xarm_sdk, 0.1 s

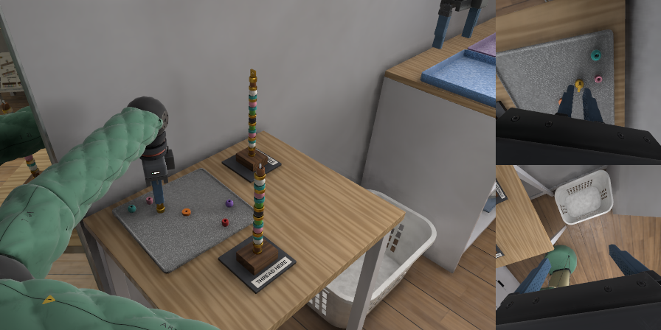R 594 -441 363, 0 0 -100, 0 -100 0, 110. L 835 236 57, -1 0 -100, 94 -34 -1, 18. Base. Camera 106 528 712, 64 -49 -60, -60 -80 1
right.set_servo_cartesian([594.5, -440.6, 362.9, -179.9, 0.1, -0.1])
right.set_gripper_position(850)
left.set_servo_cartesian([834.9, 235.8, 56.6, -179.6, 0.1, 70.1])
left.set_gripper_position(139)
base.move(0.0, 0.0, 0.0)

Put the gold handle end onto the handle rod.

left.set_servo_cartesian([836.0, 235.1, 42.9, -179.6, 0.1, 70.1])
